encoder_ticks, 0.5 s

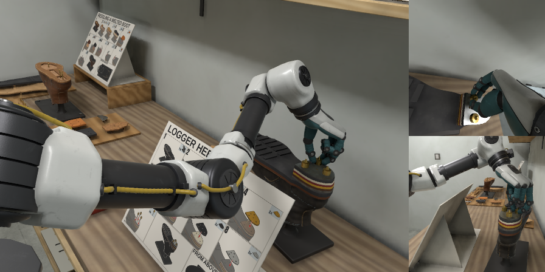R joints 49 36 59 -7 -90 54, 514 -630 236, 0 0 -100, 20 -98 0, 10, tips 15 34 124, 23 59 125, 5 59 124, -10 40 62, -21 39 56. Torso joints 405. Base. Camera -267 -396 658, 90 4 -44, 7 -100 4
2600,2456,2723,1971,1019,2658,10,15,34,124,23,59,125,5,59,124,-10,40,62,-21,39,56,405,0,0,2048

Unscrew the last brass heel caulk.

2474,2626,2852,2465,1173,2148,0,17,51,117,22,51,122,5,51,121,-10,41,58,-21,40,53,405,0,0,2048
